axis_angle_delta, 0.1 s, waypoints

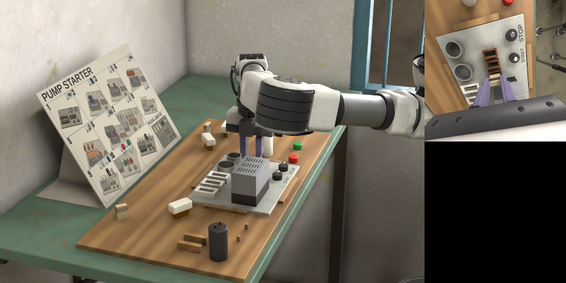R 662 -2 76, 0 0 -100, -99 -16 0, 23. Camera -36 1311 791, 48 -78 -41, -86 -51 -3

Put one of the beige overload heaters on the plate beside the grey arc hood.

position: 0.0 0.0 -0.8; rotation: 0.22 0.93 0.29 0.4; gripper: 1.4
